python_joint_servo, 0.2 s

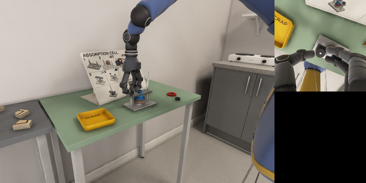R joints 133 2 -134 107 -39 31 -92, 699 81 88, 0 0 -100, 22 -98 0, 29, tips 0 -27 158, 15 25 161, -15 25 160. Torso joints 546. Base. Camera 169 646 359, 62 -71 -33, -75 -66 1
arm.servo_j([2.327, 0.039, -2.342, 1.859, -0.688, 0.536, -1.599])
arm.gripper.move(0.029)
arm.move_thumb(0.000, -0.027, 0.158)
arm.move_index(0.015, 0.025, 0.161)
arm.move_middle(-0.015, 0.025, 0.160)
torso.move(0.546)
base.move(0.000, 0.000, 0.000)

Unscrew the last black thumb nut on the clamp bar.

arm.servo_j([2.285, 0.071, -2.286, 1.849, -0.770, 0.519, -1.169])
arm.gripper.move(0.030)
arm.move_thumb(0.000, -0.026, 0.158)
arm.move_index(0.015, 0.025, 0.160)
